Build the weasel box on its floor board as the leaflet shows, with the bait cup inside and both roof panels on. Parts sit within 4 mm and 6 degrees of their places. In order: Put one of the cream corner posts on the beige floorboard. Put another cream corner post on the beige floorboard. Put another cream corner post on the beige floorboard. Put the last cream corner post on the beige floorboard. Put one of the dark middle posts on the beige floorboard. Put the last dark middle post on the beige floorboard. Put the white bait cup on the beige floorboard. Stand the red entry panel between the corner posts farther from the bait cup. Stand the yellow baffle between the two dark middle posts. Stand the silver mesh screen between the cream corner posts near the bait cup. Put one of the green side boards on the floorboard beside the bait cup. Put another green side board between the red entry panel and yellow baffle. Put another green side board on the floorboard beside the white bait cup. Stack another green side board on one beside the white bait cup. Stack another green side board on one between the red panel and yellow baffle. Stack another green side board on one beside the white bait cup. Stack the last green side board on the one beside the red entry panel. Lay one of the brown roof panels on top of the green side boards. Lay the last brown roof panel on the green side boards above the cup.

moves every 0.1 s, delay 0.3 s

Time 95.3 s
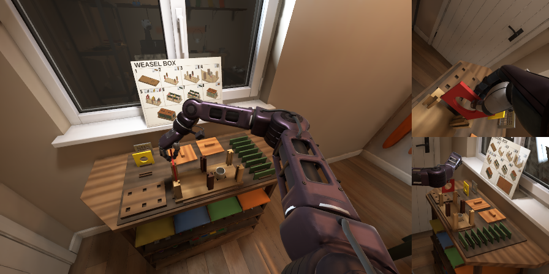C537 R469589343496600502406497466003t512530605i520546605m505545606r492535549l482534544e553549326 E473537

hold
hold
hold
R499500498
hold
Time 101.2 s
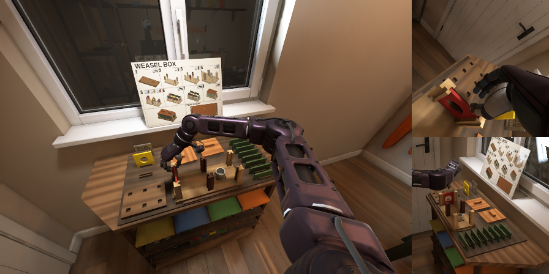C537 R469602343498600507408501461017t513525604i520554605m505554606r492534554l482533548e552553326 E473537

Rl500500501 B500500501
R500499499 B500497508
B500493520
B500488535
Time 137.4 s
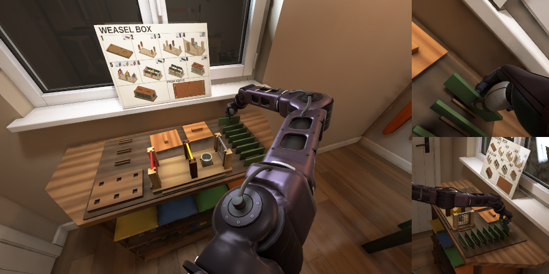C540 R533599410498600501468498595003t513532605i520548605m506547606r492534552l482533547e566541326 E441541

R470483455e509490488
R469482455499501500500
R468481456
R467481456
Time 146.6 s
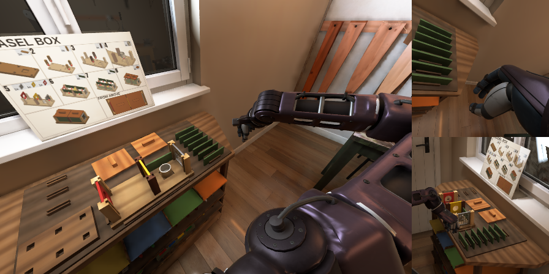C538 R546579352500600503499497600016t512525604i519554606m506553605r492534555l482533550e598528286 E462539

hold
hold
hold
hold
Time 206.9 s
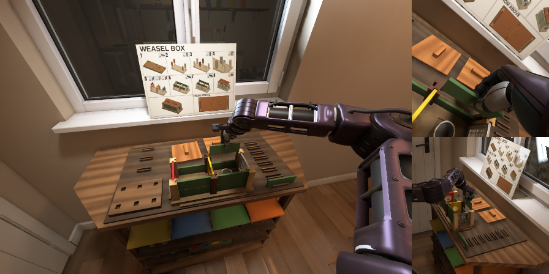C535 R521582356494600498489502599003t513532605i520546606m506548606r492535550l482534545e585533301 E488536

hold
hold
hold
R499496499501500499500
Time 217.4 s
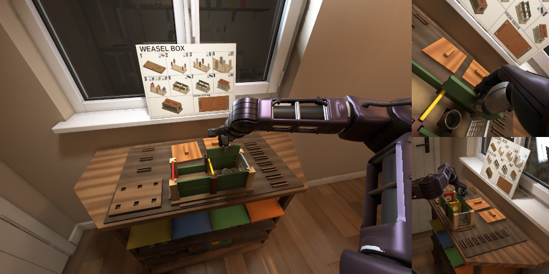C535 R515577347499600501484499599003t512531605i520546606m505547606r492535550l482534545e585528299 E488536

R454505504e457499515
R466508503
R482508502
R494506500
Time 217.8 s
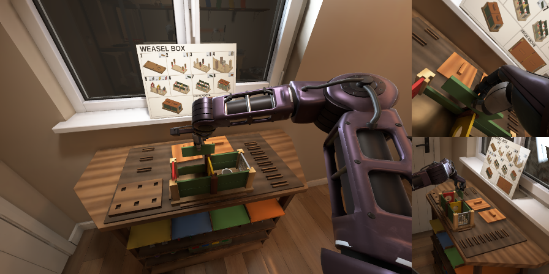C535 R493578349499600501485499599003t512531605i520546606m505547606r492535550l482534545e563521308 E488536

hold
hold
hold
hold
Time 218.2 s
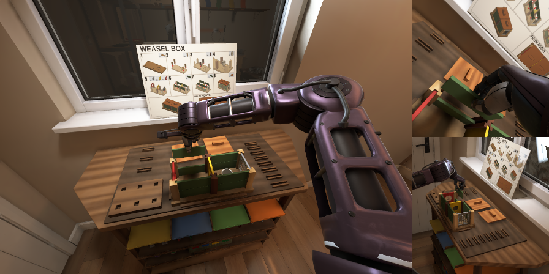C535 R487581350499600501485499599003t512531605i520546606m505547606r492535550l482534545e555522311 E488536

R501500499501500499500
R503501499501500498500
R503502499
R501503499
R500504500
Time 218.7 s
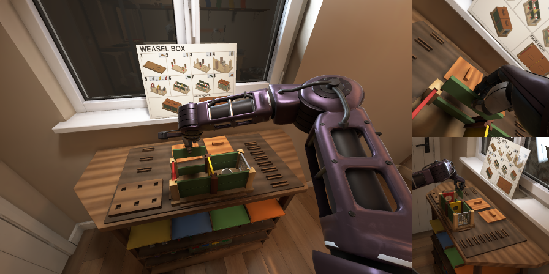C535 R487581350499600502485498599003t512531605i520546606m505547606r492535550l482534545e555523311 E488536

R500504500
hold
hold
hold
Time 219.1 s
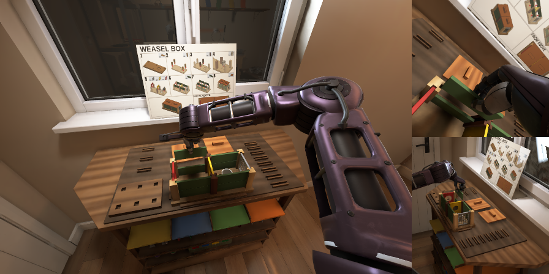C535 R488583351500600502485498599003t512531605i520546606m505547606r492535550l482534545e555523311 E488536

R499495498501501501500
R499492498501501502500
R499492498t500507498m500496498
R499496498500500501500
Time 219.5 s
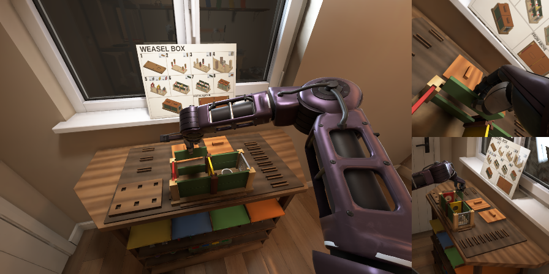C535 R488583351500600502485498599003t512531605i520546606m505547606r492535550l482534545e555524312 E488536

hold
R499500499
hold
hold
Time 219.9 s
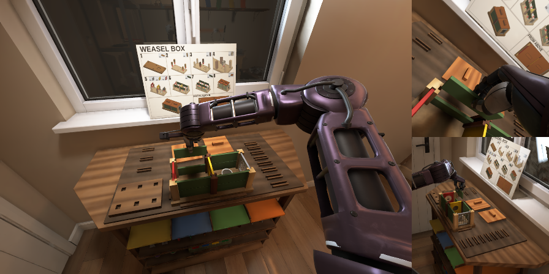C535 R488581350498600503486497599003t512531605i520546606m505547605r492535550l482534545e556523311 E488536

hold
R499501499499500500500
R499504499499500499500
R498504499499500499500
R499502499
R499502499
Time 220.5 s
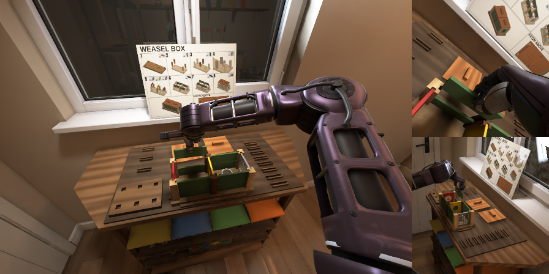C535 R488581350498600502486498599003t512530605i520546606m505547605r492535550l482534545e556523311 E488536

R500502499
R499502499
hold
hold
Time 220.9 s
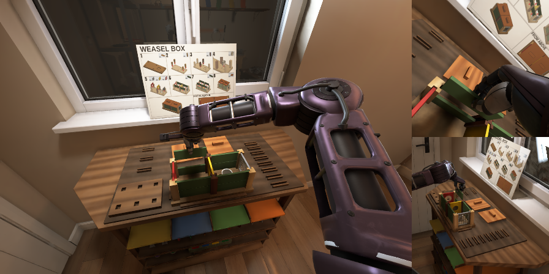C535 R488583350499600501485498599003t512530605i520546606m505547605r492535550l482534545e556524312 E488536

hold
R500511499
R500523499500501499500
R499528499e495512505
R499524499t501506498m500498499e495510504
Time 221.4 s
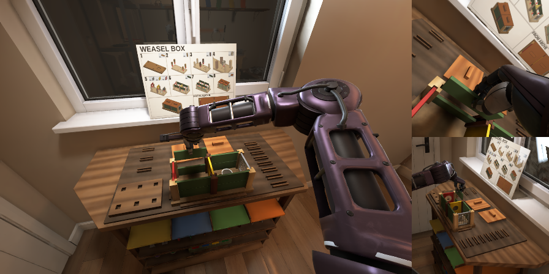C535 R488583350499600501485498599003t512530605i520546606m505547605r492535550l482534545e556524312 E488536

R499514499t500502500i500499500m500499500
R499504498t500499500i500501500m500501500
Rt500497500i500503500m500503500
Rt500495500i500505500m500505500
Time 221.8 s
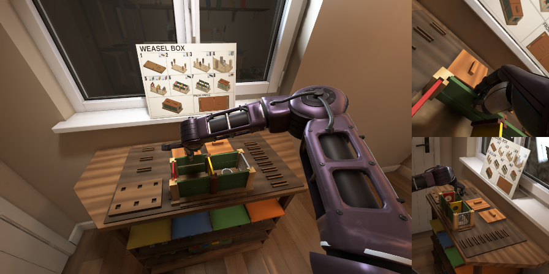C535 R488593350500600501486499599003t512530605i520546606m505547605r492535550l482534545e554528313 E488536

Rt500495500i500507500m500506500r500500502l500500501
Rt501497500m500504500r500498503
Rl501498503
Rr500499502l501498503
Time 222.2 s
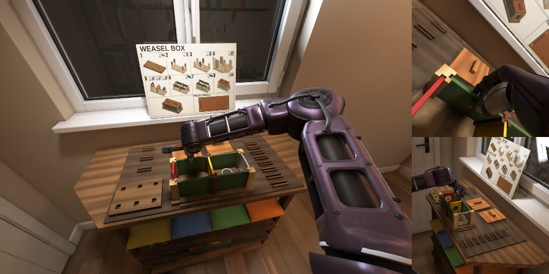C535 R488594350500600501486499599009t512527605i520549606m505550606r492535550l482534545e554529314 E488536

R499494499t500501500r500500502
R499484499i499499500
R497479507500499500500t500490500i499510500m500511500l500500501
R494484521500498500500t500477500i500522500m500522500r500501501
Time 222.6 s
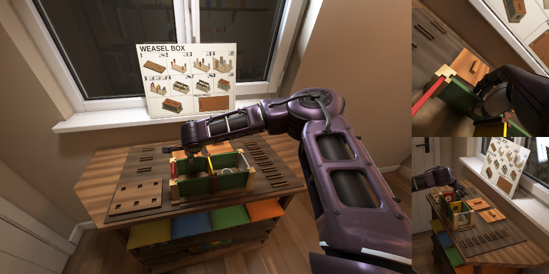C535 R488594350500600501486499599017t513524605i520554606m505554606r492533553l482533548e554529314 E488536

R489493536500496500500t500474499i500526499m500526499l500500501
R486501545500495500500i500518499e480511507
R485506549501494500500t500491499e475515508
R486511550501494501500m500502500e472520508
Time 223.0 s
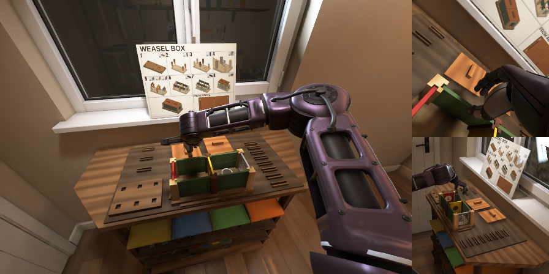C535 R487588354499600501485499599037t513515605i520564606m505565606r492533555l482532549e553527314 E488536

R488519546501495501500
R489529541501496500500
R492535530
R495535516
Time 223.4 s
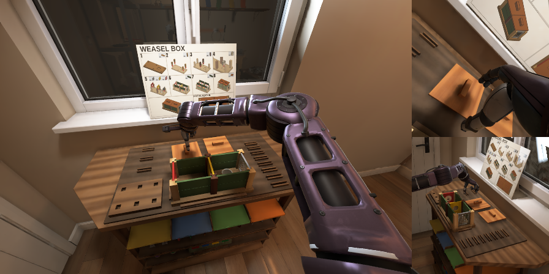C535 R481590373499600500478499597073t513497604i520582605m505582605r492534555l482532550e544533316 E488536

R498525506
R500513501
R500503500
hold
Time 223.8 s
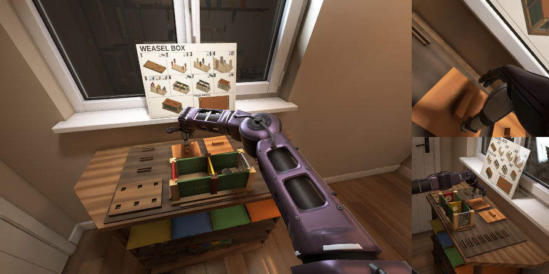C535 R478602386499600500474500597073t512497604i520582605m505582605r492534555l482532550e534545318 E488536

hold
R497502498501499501500
R496505498
R497509498
R498510499
